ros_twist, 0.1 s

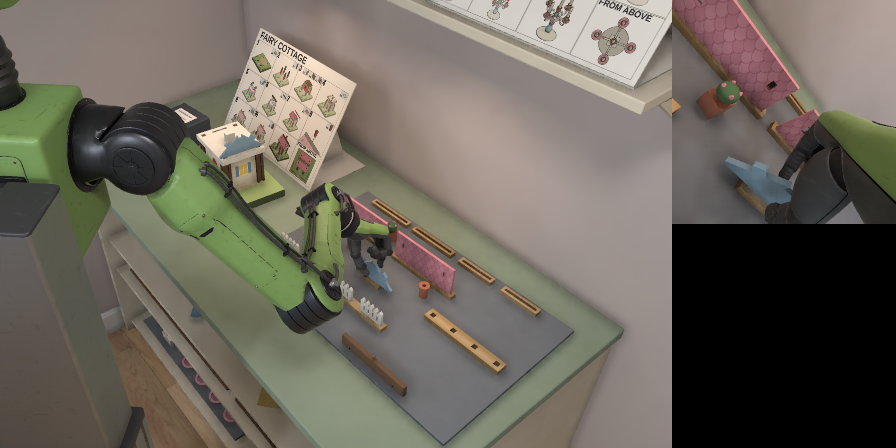R 385 -486 875, -24 -21 -95, 71 -70 -3, 14, tips 15 26 124, 15 67 125, 6 44 74, -10 40 66. Base. Camera -652 -472 1859, 77 5 -64, 7 -100 1

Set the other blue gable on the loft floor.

twist: {linear: {x: 0.000, y: 0.000, z: 0.000}, angular: {x: 0.00, y: 0.00, z: 0.00}}
gripper: {position: 0.007}
thumb: {thumb_x: 0.000, thumb_y: 0.000, thumb_z: 0.000}
index: {index_x: 0.000, index_y: -0.010, index_z: 0.000}
middle: {middle_x: 0.000, middle_y: 0.000, middle_z: 0.000}
ring: {ring_x: 0.000, ring_y: 0.000, ring_z: 0.000}
cmd_vel: {linear: {x: 0.000, y: 0.000}, angular: {z: 0.00}}
